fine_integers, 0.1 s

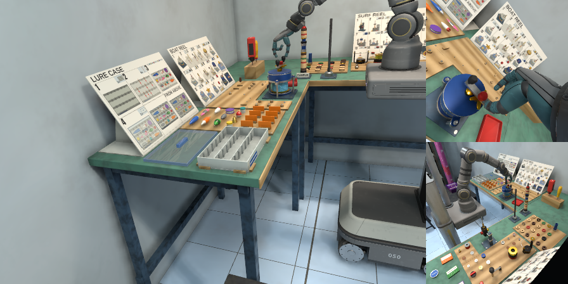R 532 19 978, 0 0 -100, 100 2 0, 19, tips 12 17 104, 12 61 105, 5 37 62. Base. Camera 232 1420 1223, 41 -81 -42, -91 -40 -11
53230,1917,97794,-22011,-22415,61,1902,1243,1724,10432,1247,6120,10542,535,3653,6201,0,0,0

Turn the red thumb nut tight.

53103,-1368,97577,-22689,-21736,63,1935,1202,1684,10434,1241,6100,10537,532,3661,6167,8,4,1
